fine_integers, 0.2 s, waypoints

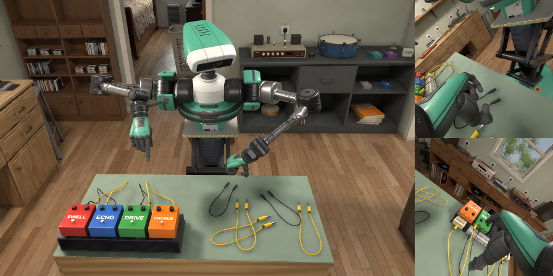R 480 -217 261, 8 9 -99, 99 9 9, 70, tips 15 -13 123, 15 101 125, 7 43 74, -10 40 66, -22 39 60. L 401 129 86, -8 4 -100, 43 90 0, 17, tips 17 -24 106, 17 -70 107, 6 -44 74, -10 -40 66, -21 -39 59. Base. Camera 1558 78 992, -85 -5 -53, -4 100 -3
48012,-21716,26064,-21085,-23190,-1943,6974,1543,-1254,12261,1473,10105,12511,655,4336,7406,-1001,3998,6618,-2167,3947,5961,40063,12854,8592,-6697,-29817,-257,1739,1676,-2425,10632,1692,-6973,10742,611,-4354,7399,-969,-4046,6571,-2148,-3880,5942,0,0,0

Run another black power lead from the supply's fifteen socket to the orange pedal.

47999,-21698,26127,-21080,-23191,-1949,6998,1536,-1260,12258,1460,10523,12335,655,4338,7417,-1003,4001,6633,-2148,3946,5963,39595,12363,4940,-7194,-29719,-276,1378,1692,-2581,10633,1703,-6465,10763,661,-4353,7453,-970,-3951,6612,-2083,-3895,5918,10,6,5
